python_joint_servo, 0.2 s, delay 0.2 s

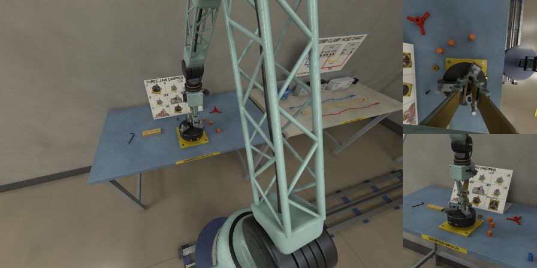R joints -5 33 117 0 30 -79, 689 62 146, 0 0 -100, -100 9 0, 11. Torso joints 167. Camera 56 190 745, 65 -17 -74, -26 -97 0
arm.servo_j([-0.096, 0.568, 2.047, -0.007, 0.529, -1.380])
arm.gripper.move(0.011)
torso.move(0.167)

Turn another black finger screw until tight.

arm.servo_j([-0.088, 0.573, 2.036, -0.003, 0.532, -0.739])
arm.gripper.move(0.000)
